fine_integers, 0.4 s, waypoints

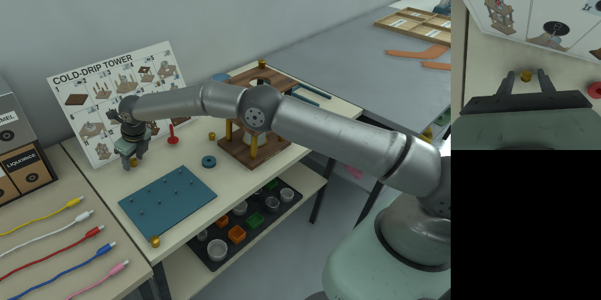R 753 323 19, 24 9 -97, 35 -94 0, 50. Base. Camera 30 561 690, 57 -49 -66, -65 -76 1
75313,32318,1933,-30211,-5502,-3925,4991,0,0,0

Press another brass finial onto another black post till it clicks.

75358,32282,1953,-30211,-5498,-3929,1291,-2,4,0
